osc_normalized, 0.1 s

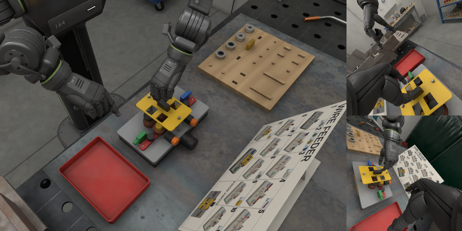R 503 -188 243, 0 0 -100, 83 56 0, 60, tips 13 -11 103, 13 88 104, 5 37 62, -9 34 56, -18 32 50. L 530 -10 169, -1 0 -100, -7 100 0, 13, tips 12 -21 104, 13 -57 105, 5 -37 62, -8 -33 56, -18 -33 50. Base. Camera 905 -339 778, -41 40 -82, 70 71 0

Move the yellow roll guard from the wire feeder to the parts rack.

[0.000, 0.000, 0.000, 0.000, 0.000, 0.000, -0.49, 0.000, 0.000, 0.000, 0.000, 0.000, 0.000, 0.000, 0.000, 0.000, 0.000, 0.000, 0.000, 0.000, 0.000, 0.000, -0.001, 0.003, -0.023, 0.000, 0.000, 0.000, 0.66, 0.000, 0.000, 0.000, 0.000, 0.000, 0.000, 0.000, 0.000, 0.000, 0.000, 0.000, 0.000, 0.000, 0.000, 0.000, 0.000, 0.000, 0.000]
